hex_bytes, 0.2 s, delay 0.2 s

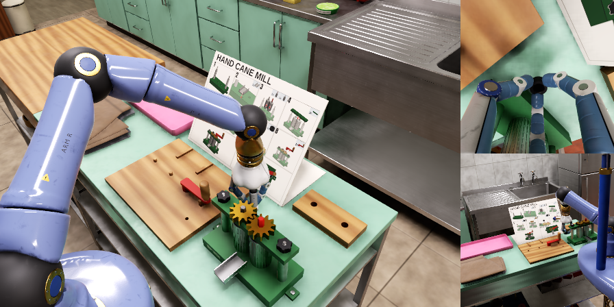R 18 687 619, 0 100 0, 91 0 -41, 16, tips 0 -14 145, 15 8 146, -15 9 146. Base. Camera 720, -3 64 77, 100 5 0

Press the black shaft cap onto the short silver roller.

87F70284E7F77FB9C1FD4800800800800800800800800800800800800
